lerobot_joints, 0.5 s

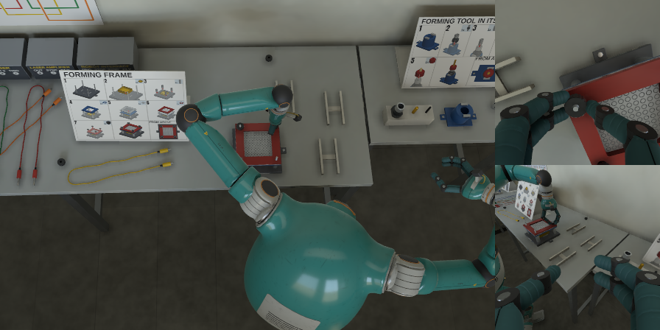R joints 47 59 25 118 -64 91 -109, 399 -217 322, 23 86 -45, 97 -24 4, 40, tips 0 -29 146, 12 28 146, -12 28 146. L joints 71 96 -48 126 -81 87 -123, 377 331 103, 0 1 -100, -99 -12 0, 18, tips 0 18 145, 12 -18 146, -12 -17 146. Torso joints 444. Base. Camera -351 137 1784, 31 12 -94, 47 -88 4
{"right_j1.pos": 47.5, "right_j2.pos": 59.3, "right_j3.pos": 24.6, "right_j4.pos": 118.0, "right_j5.pos": -63.7, "right_j6.pos": 90.8, "right_j7.pos": -109.1, "right_grip.pos": 32, "right_thumb_x.pos": 0.0, "right_thumb_y.pos": -29.4, "right_thumb_z.pos": 145.8, "right_index_x.pos": 11.5, "right_index_y.pos": 28.3, "right_index_z.pos": 146.2, "right_middle_x.pos": -11.5, "right_middle_y.pos": 27.9, "right_middle_z.pos": 146.3, "left_j1.pos": 71.4, "left_j2.pos": 96.0, "left_j3.pos": -48.2, "left_j4.pos": 125.8, "left_j5.pos": -80.7, "left_j6.pos": 87.2, "left_j7.pos": -123.1, "left_grip.pos": 14, "left_thumb_x.pos": 0.0, "left_thumb_y.pos": 17.7, "left_thumb_z.pos": 144.6, "left_index_x.pos": 11.5, "left_index_y.pos": -17.5, "left_index_z.pos": 146.0, "left_middle_x.pos": -11.5, "left_middle_y.pos": -17.1, "left_middle_z.pos": 146.1, "t1.pos": 444.1, "forward.pos": 0.0, "left.pos": 0.0, "turn_left.pos": 0.0}

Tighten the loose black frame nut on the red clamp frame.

{"right_j1.pos": 47.5, "right_j2.pos": 59.3, "right_j3.pos": 24.6, "right_j4.pos": 118.0, "right_j5.pos": -63.7, "right_j6.pos": 90.8, "right_j7.pos": -109.1, "right_grip.pos": 32, "right_thumb_x.pos": 0.0, "right_thumb_y.pos": -29.2, "right_thumb_z.pos": 145.8, "right_index_x.pos": 11.5, "right_index_y.pos": 27.7, "right_index_z.pos": 146.2, "right_middle_x.pos": -11.5, "right_middle_y.pos": 28.1, "right_middle_z.pos": 146.3, "left_j1.pos": 69.0, "left_j2.pos": 96.0, "left_j3.pos": -45.7, "left_j4.pos": 125.4, "left_j5.pos": -80.7, "left_j6.pos": 87.5, "left_j7.pos": -167.1, "left_grip.pos": 2, "left_thumb_x.pos": 0.0, "left_thumb_y.pos": 5.1, "left_thumb_z.pos": 139.7, "left_index_x.pos": 11.5, "left_index_y.pos": -7.2, "left_index_z.pos": 142.5, "left_middle_x.pos": -11.5, "left_middle_y.pos": -7.9, "left_middle_z.pos": 143.1, "t1.pos": 443.9, "forward.pos": 0.0, "left.pos": 0.1, "turn_left.pos": 0.0}
